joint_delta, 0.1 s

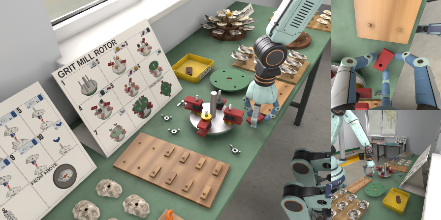R joints -24 17 129 -11 25 -116, 311 154 764, 0 0 -100, -87 50 0, 49, tips 0 -32 146, 28 16 147, -28 17 146. Torso joints 155. Base. Camera 200 930 1441, 39 -66 -65, -88 -47 -6

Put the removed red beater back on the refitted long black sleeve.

R500500500500500500478t500512500i490494500m510494500 B500500500
